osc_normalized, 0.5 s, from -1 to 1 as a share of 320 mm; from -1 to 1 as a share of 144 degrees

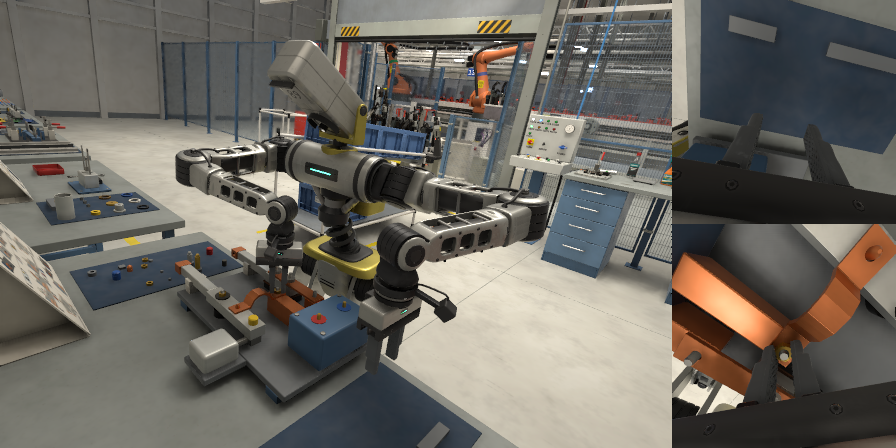R 288 42 102, 0 0 -100, 73 -69 0, 16. L 389 413 167, 0 0 -100, 100 -9 0, 45. Base. Camera 865 646 588, -75 -57 -34, -63 77 10

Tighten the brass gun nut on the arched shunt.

[0.001, -0.001, -0.001, -0.001, 0.000, -0.431, 0.99, 0.000, 0.000, 0.000, 0.000, 0.000, 0.000, 0.17, 0.000, 0.000, 0.000]
